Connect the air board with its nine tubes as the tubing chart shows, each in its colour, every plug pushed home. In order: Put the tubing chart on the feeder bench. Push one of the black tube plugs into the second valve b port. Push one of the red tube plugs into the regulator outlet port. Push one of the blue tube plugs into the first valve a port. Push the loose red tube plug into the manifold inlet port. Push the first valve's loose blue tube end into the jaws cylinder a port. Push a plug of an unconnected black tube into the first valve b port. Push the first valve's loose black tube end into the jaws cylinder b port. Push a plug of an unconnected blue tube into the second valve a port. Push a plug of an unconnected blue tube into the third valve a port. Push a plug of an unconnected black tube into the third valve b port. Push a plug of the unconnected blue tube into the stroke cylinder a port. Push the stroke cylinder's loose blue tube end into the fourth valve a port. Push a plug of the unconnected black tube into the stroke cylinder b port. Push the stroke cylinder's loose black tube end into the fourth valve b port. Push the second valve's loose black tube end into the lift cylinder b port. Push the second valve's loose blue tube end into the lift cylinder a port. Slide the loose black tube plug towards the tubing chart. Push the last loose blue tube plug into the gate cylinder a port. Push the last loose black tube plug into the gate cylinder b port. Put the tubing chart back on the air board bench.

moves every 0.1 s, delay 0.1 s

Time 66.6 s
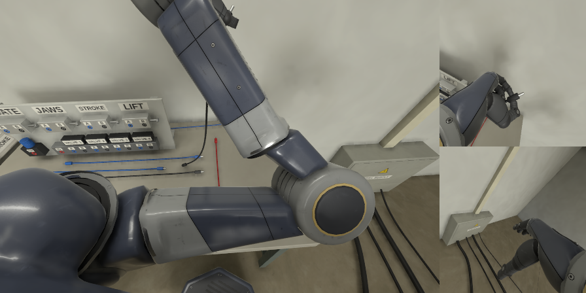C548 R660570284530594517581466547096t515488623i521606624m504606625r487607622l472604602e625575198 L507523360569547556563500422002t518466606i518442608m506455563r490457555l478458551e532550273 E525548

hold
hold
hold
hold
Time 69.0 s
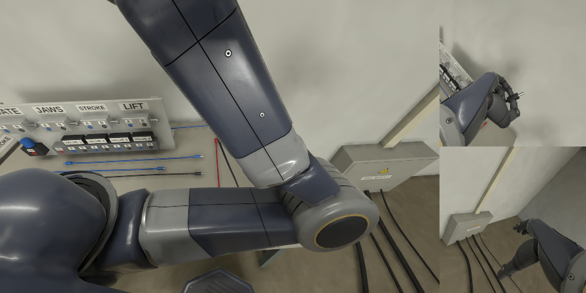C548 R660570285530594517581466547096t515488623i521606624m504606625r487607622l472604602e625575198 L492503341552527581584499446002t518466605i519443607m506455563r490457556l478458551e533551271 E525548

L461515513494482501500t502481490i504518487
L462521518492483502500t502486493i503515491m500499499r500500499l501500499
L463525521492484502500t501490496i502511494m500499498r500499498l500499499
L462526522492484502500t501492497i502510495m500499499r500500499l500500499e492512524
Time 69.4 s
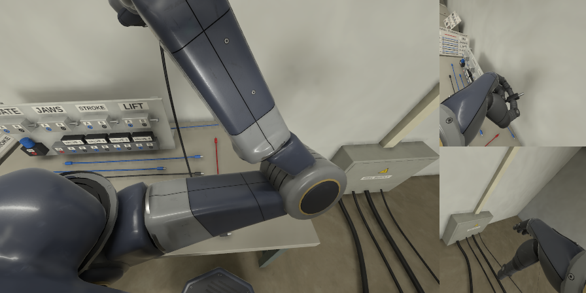C548 R660570284530594517581466547096t515488623i521606624m504606625r487607622l472604602e625574198 L475511348529537589596496471002t518466606i519443607m506455562r490457556l478458551e531554281 E525548

L462526522491484502500t501491496i502511493e490513526
L462528521491486502500t502488494i500513491m500501501e488514527
L461531520492488502500e487515525
L461532517492490502500t502490495i498511493e488514521
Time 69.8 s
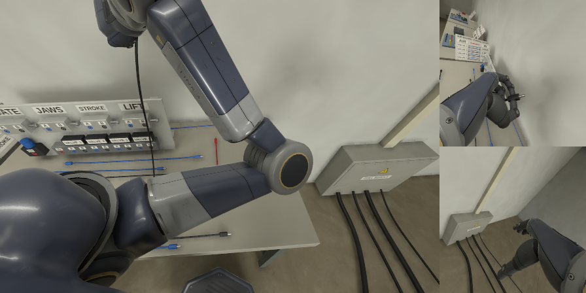C548 R660570284530594517581466547096t515488623i521606624m504606625r487607622l472604602e625575197 L458525358507549587600497493002t517466606i522443608m506455562r490457555l477458550e526560293 E525548

L461533513492492502500t503488494i500513492l501500501
L460534509493495501500t503485492i501515490r500500501
L459536506494498501500t503483490i504516489
L459537503494500501500t502481489i504518488
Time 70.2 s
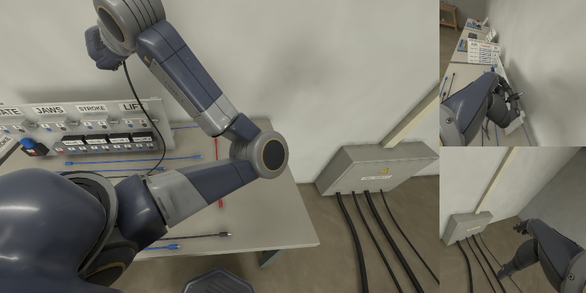C548 R660570284530594517581466547096t515488623i521606624m504606625r487607622l472604602e625575197 L442538363498558582600499503002t519466606i518443607m506455562r490457555l478458551e521565302 E525548

L460537500494502501500t502479487i504520486e487505516
L461537498494504501500t502479488e485502517
L462537497494506501500e481502520
L461538497494506501500t503480488e476501522
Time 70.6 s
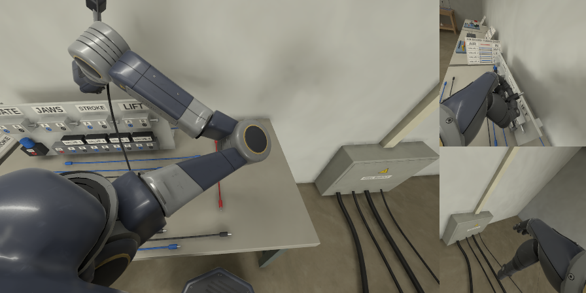C548 R661570284530594517581466547096t515488623i521606624m504606625r487607622l472604602e625575197 L423557364500566575600501499001t518466606i519443607m506455562r490457556l478458551e514567310 E525548

L461538496495506500500
L462538496495506500500
L463538495495506500500
L464538496494505500500
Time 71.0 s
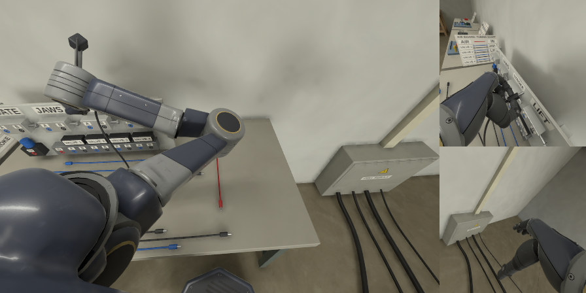C548 R661570284530594517581466547096t515488623i521606624m504606625r487607622l472604602e625575197 L407575362507572569599501489001t519466606i519443607m506455562r490457556l478458551e502569321 E525548

L465538496494504500500
L468541496495503500500
L470543497495501500500e477519505
L473545497495499501500e483519501
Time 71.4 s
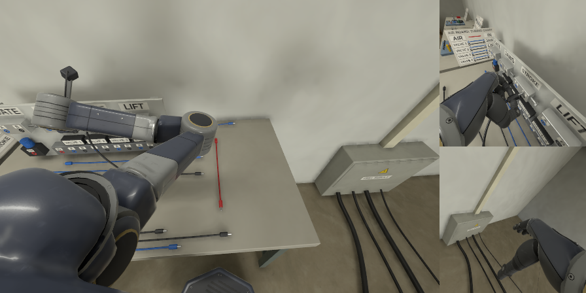C548 R661570284530594517581466547096t515488623i521606624m504606625r487607622l472604602e625575197 L392593361511578562599500483001t519466606i519443607m506455562r490457556l478458551e487575327 E525548

L476546496495497501500
L480548495495495500500
L483549494496494500500
L484550494496492501500
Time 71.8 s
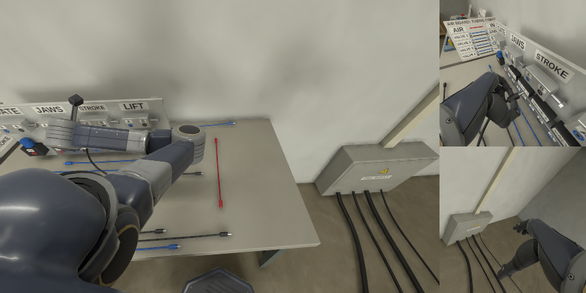C548 R661570284530594517581466547096t515488623i521606624m504606625r487607622l472604602e625575197 L382615359508582556599499488001t519466606i519443607m506455562r490457556l478458551e480585327 E525548

L485551495495491501500e500518491
L487551497495492501500e499514492
L488549498496492501500e497512494
L490542504497493501500
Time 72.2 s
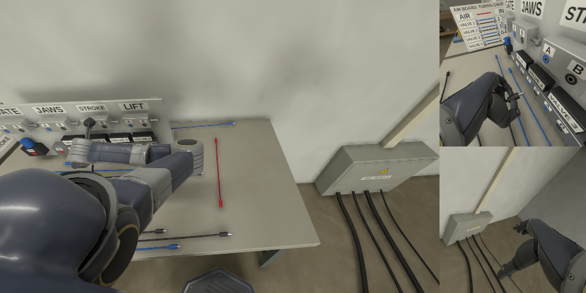C548 R661570284530594517581466547096t515488623i521606624m504606625r487607622l472604602e625575197 L376638357500586551600499500001t519466606i519443607m506455562r490457556l478458551e479594323 E525548

L493532511497495500500
L495521517498497500500
L496512519
L498505511t501481489i504518488
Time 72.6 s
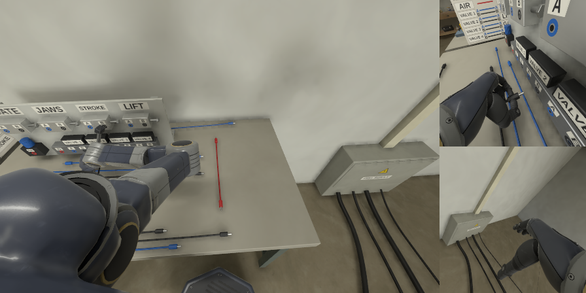C548 R661570284530594517581466547096t515488623i521606624m504606625r487607622l472604602e625575197 L373651363497588548600500507001t519466605i519443607m506455562r490457556l478458551e476595323 E525548

Lt501486492i503514491m500499499r499499499l500500499
L500499499t500490495i502511494r499499498
Lt500492496i502509495r500500499
Lm500500501
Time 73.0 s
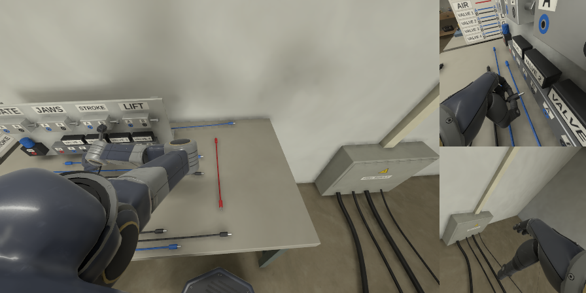C548 R661570284530594517581466547096t515488623i521606624m504606625r487607622l472604602e625575197 L373652365497588548600500507002t519466606i518443607m506454561r489456555l478458550e475594324 E525548

hold
hold
L500500499
hold
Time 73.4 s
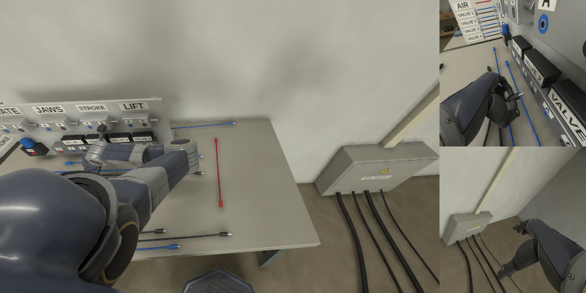C548 R661570284530594517581466547096t515488623i521606624m504606625r487607622l472604602e625575197 L373652365497588548600500507002t518466606i519442608m506454562r490457555l478458550e475594324 E525548

hold
hold
hold
hold
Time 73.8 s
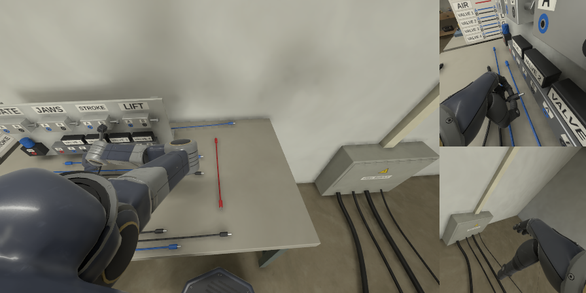C548 R661570284530594517581466547096t515488623i521606624m504606625r487607622l472604602e625575197 L373652365497588548600500507002t518466606i519442608m506454562r490457555l478458550e475594324 E525548

hold
hold
hold
hold
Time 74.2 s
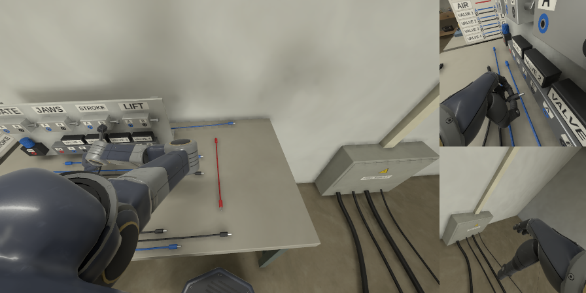C548 R661570284530594517581466547096t515488623i521606624m504606625r487607622l472604602e625575197 L373652365497588548600500507002t518466606i519442608m506454562r490457555l478458550e475594324 E525548

hold
L498501503
L497501507
L497501509
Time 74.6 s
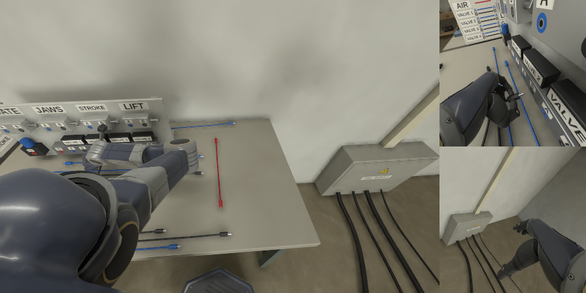C548 R661570284530594517581466547096t515488623i521606624m504606625r487607622l472604602e625575197 L372652366497588548600500507002t518466606i519442608m506454562r490457555l478458550e474594324 E525548

L498501509
L499501507
L499500504
L499500502
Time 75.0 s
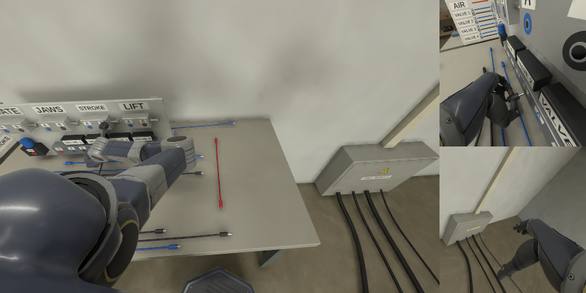C548 R661570284530594517581466547096t515488623i521606624m504606625r487607622l472604602e625575197 L372653370497588548600500507002t518466606i519442608m506454562r490457555l478458550e473593325 E525548

L499500502
L499499502
L500498502
L500497502
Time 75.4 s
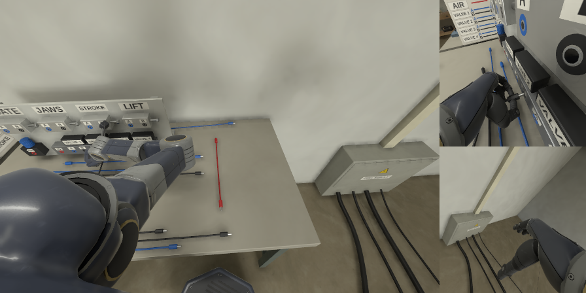C548 R661570284530594517581466547096t515488623i521606624m504606625r487607622l472604602e625575197 L371653371497588548600500507002t518466606i519442608m506454562r490457555l478458550e472592325 E525548

L501496503
L501495503t503489495i502512493r500500501l501500501
L502495503t503487493i502514491
L501496503t504485492i502516490
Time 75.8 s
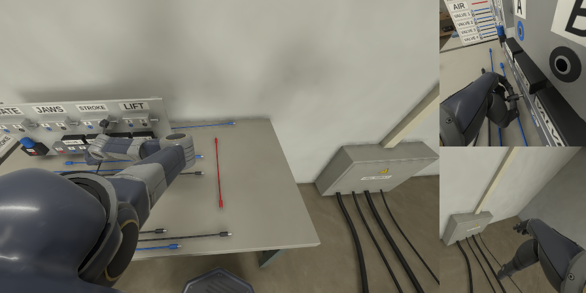C548 R661569284530594517581466547096t515488623i521606624m504606625r487607622l472604602e625575198 L372651372497588548600500507002t517466606i522442608m506454562r490457555l478458550e472591326 E525548

Lt502481489i500519487
Lt503479488i502521486
L501498501t504478486i505521485
hold
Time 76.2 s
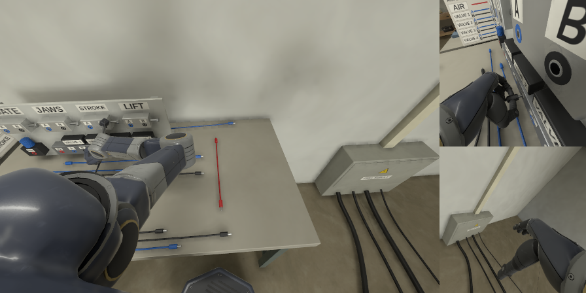C548 R661570284530594517581466547096t515488623i521606624m504606625r487607622l472604602e625575197 L372651372497588548600500507002t516465606i519442608m506454562r490457556l478458551e472591326 E525548

hold
L501499503500497500500
L501499506500495500500e500487506
L501499509501496500500
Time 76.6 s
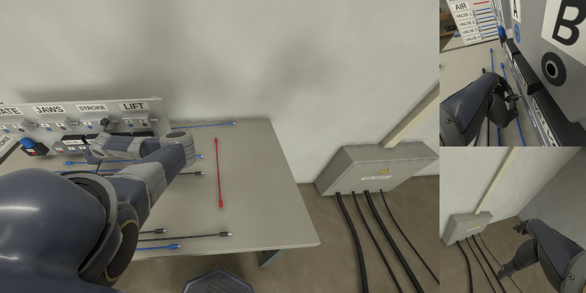C548 R661570284530594517581466547096t515488623i521606624m504606625r487607622l472604602e625575198 L372651373495588548599500510002t516465606i518442608m506454562r490457556l478458551e473590327 E525548

L501498509
L501497509
L501497510
L500497510
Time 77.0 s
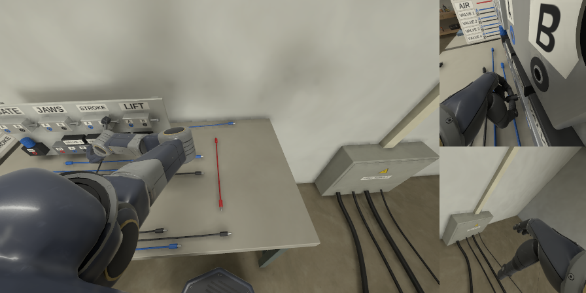C548 R661570285530594517581466547096t515488623i521606624m504606625r487607622l472604602e625575198 L372651375494588548599500513001t515465605i518442608m506454562r490457556l478458551e472587328 E525548

L500498510
L500499510
L501499511
L502498511
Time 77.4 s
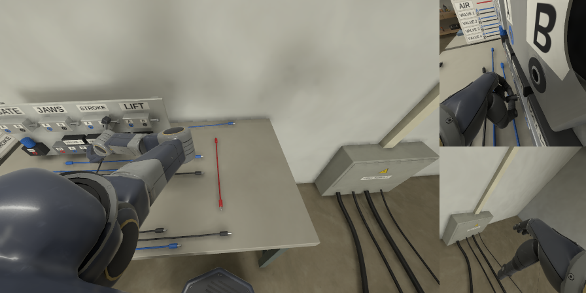C548 R661570285530594517581466547096t515488623i521606624m504606625r487607622l472604602e625575199 L372651375494588548599500514001t514465605i518442608m506454562r490457556l478458551e472587329 E525548

L503497511
L502497509
L501497507
L500497503
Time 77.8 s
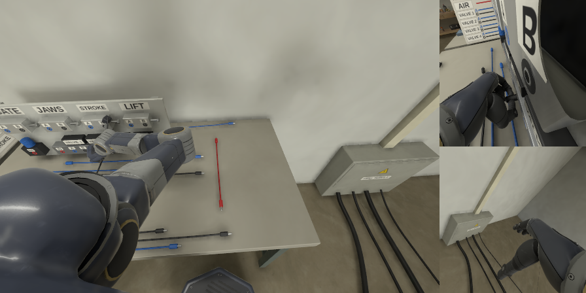C548 R661570285530594517581466547096t515488623i521606624m504606625r487607622l472604602e626575198 L372651376494588548599500514001t514465605i518442608m506454562r490457556l478458551e472587328 E525548

L499498498
hold
L500498499
hold
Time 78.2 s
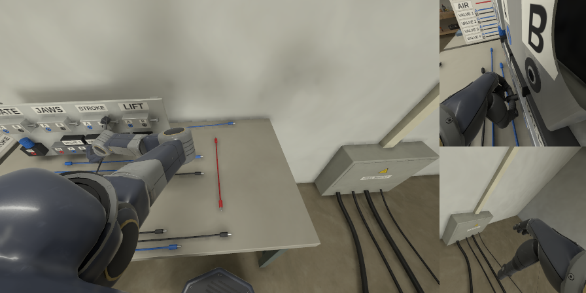C548 R661570284530594517581466547096t515488623i521606624m504606625r487607622l472604602e625575197 L372651375494587548599500513001t515465606i518442608m506454562r490457556l478458551e472587327 E525548

hold
R498498494501495501500
R497496490501490503500
R496495486501487505500
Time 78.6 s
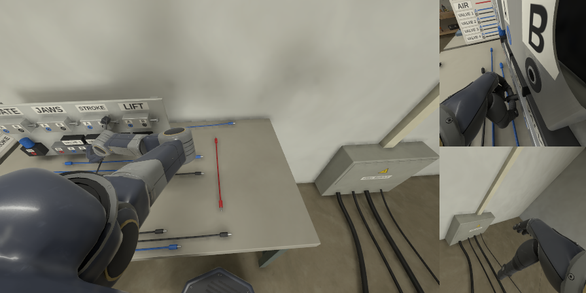C548 R660569284529594518580466549096t515488623i521606624m504606625r487607622l472604602e625575196 L372651375494588548599500513001t515465606i518442608m506454562r490457556l478458551e472587327 E525548

R495494485501484505500
R495493483501482505500
R495493483502482506500
R495494483502482506500
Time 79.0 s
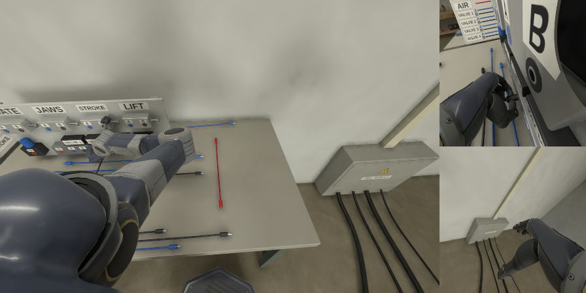C548 R657567277515596526566471569096t515488623i521606624m504606625r487607622l472604602e622578190 L372651375494587548599500513001t515465606i518442608m506454562r490457556l478458551e472587328 E525548

R495494483501482506500
R495494483501482506500e498499494
R495493483501482506500
R495493483501483506500
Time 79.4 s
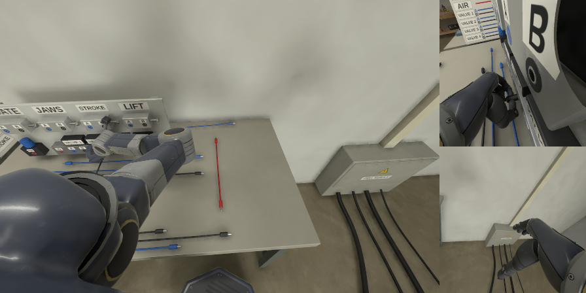C548 R654564270498596529547475585096t515488623i521606624m504606625r487607622l472604602e620580187 L372651375494587548599500513001t515465606i518442608m506454562r490457556l478458551e472587328 E525548

R495494485502483505500
R495495485502482505500
R495495484501482506500
R495495484501482506500
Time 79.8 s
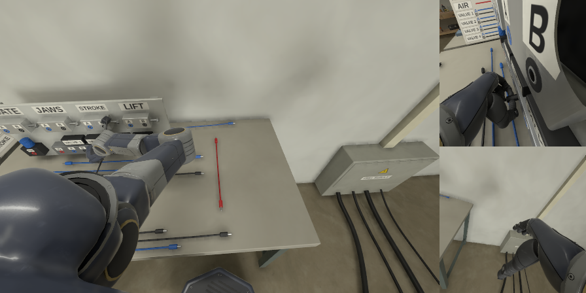C548 R652562264484594530527475593096t515488623i521606624m504606625r487607622l472604602e621578188 L372651375494587548599500513001t515465606i518442608m506454562r490457556l478458551e472587328 E525548

R494495484501482506500e505489505
R494495485501483506500e504483499
R494495486501484505500e504480497
R495495487501486504500e502482496
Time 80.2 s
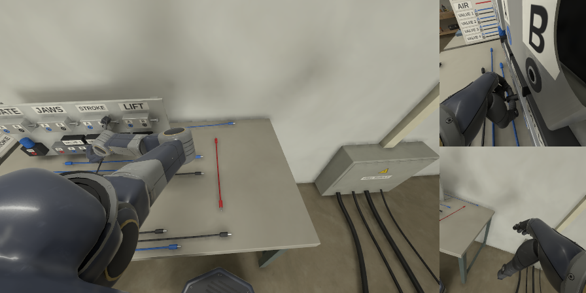C548 R649559257466591524500475597096t515488623i521606624m504606625r487607622l472604602e623574189 L372651375494587548599500513001t515465606i518442608m506454562r490457556l478458551e472588328 E525548

R497496490500490503500e501485497
R498498495500495502500e501491499
hold
hold
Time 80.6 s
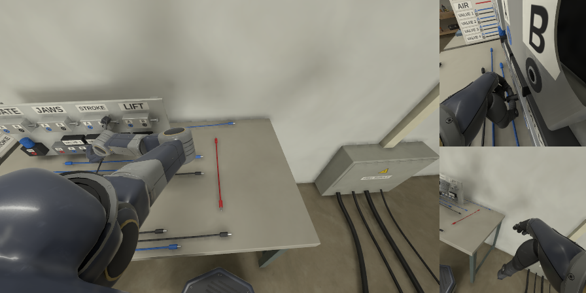C548 R647558254460590520489474596096t515488623i521606624m504606625r487607622l472604602e623567187 L372651375494587548599500513001t515465606i518442608m506454562r490457556l478458551e472587328 E525548

hold
hold
R500500498
hold
R500500498
hold
hold
L500499499
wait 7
Lt505479487i505521486
Lt504485492i503515491m500501503r500501502l500501501
Lt503497498i501502497m500502507r500502506l501502505
Lt502505501i499494500m500502511l500501505
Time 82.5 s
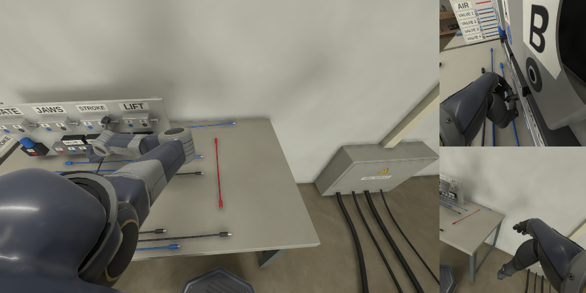C548 R647558254460590520489474596096t515488623i521606624m504606625r487607622l472604602e623567187 L372651375494587548599500513001t516465606i519442608m506455564r490457557l478459551e472588328 E525548

Lt502506501i499493500m500501508l500501504
L499500499t502506501i499494500m500500505r500500502
Lt500503500i499497500r500500502l500500502
Lt500500499i499500500
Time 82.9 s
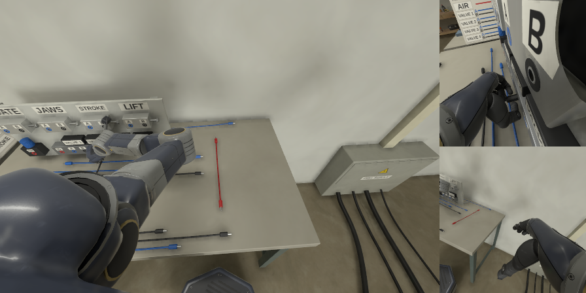C548 R647558254460590520489474596096t515488623i521606624m504606625r487607622l472604602e623567187 L372651375494587548599500513010t518471607i518435608m506457573r490459562l478460556e472587328 E525548

Lt500499500i500501500r500500502
Lt500499500m500500501r500500502l500500501
L499497498
L500487493r500501501
L501476488500502500500r500501501
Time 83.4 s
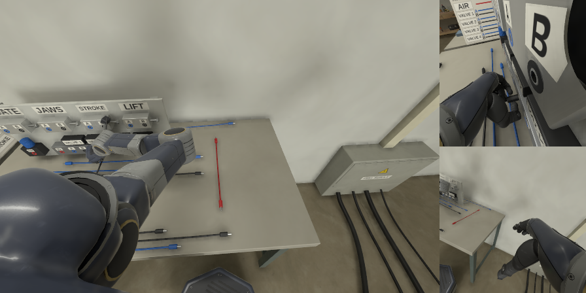C548 R647558254460590520489474596096t515488623i521606624m504606625r487607622l472604602e623567187 L372650374494588548599500513009t518471606i518435608m506457574r490459565l478460558e472587328 E525548

L505470485500506500500l501501501
L509470485499511500500
L511474489499515500500l501501501
L513479494500518500500
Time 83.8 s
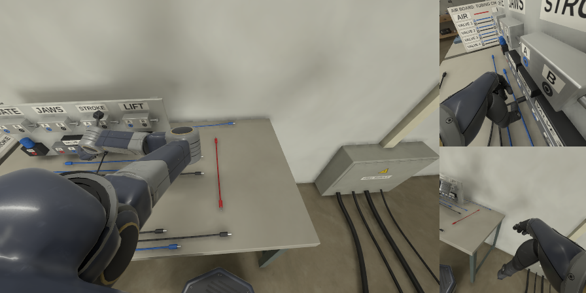C548 R647558254460590520489474596096t515488623i521606624m504606625r487607622l472604602e623567187 L374639369498588548600500504009t518470606i518435608m506457574r490460566l479461559e477586327 E525548

L514482497500519500500e500504498
L514482497499519500500e498501500
L514482496499519500500e496500501
L514482495500519500500e494500502
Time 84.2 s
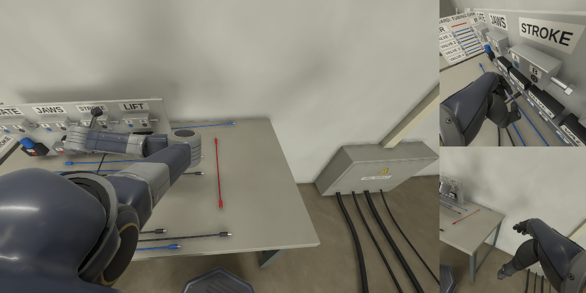C548 R647558254460590520489474596096t515488623i521606624m504606625r487607622l472604602e623567187 L382630367511588546597501476009t518470606i518435608m506457574r490460566l479461559e477588326 E525548

L514482496500519500500e493499503
L515483497499519500500e492497503
L514483497499518500500e491495504
L514483496500518500500
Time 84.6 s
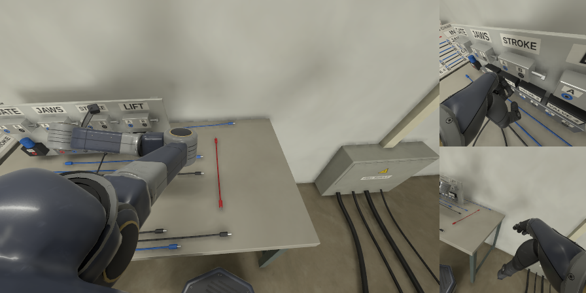C548 R647558254460590520489474596096t515488623i521606624m504606625r487607622l472604602e623567187 L390621365524589539584501446009t518470606i518435608m506457574r490460566l479461559e474588327 E525548

L513483495500519500500
L513482496499519500500
L514483497499518499500
L515484497499517499500
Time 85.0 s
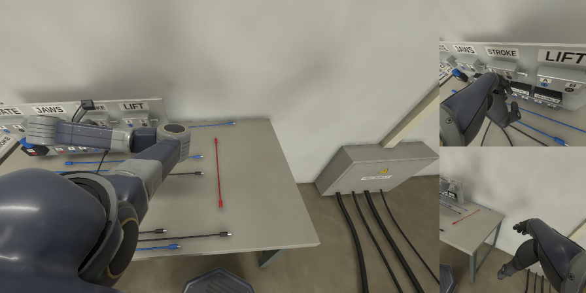C548 R647558254460590520489474596096t515488623i521606624m504606625r487607622l472604602e623567187 L397613363533590529565501424009t518470606i518435608m506457574r490460566l479461559e469586329 E525548

L512486497499514500500
L508490498500511500500
L503495499
hold
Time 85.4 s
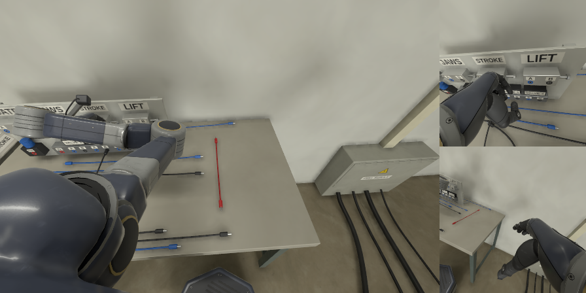C548 R647558254460590520489474596096t515488623i521606624m504606625r487607622l472604602e623567187 L402608362538590522549500413009t518470606i518435608m506457574r490460566l479461559e466583330 E525548

hold
hold
B498503502
B492512508
B484524515
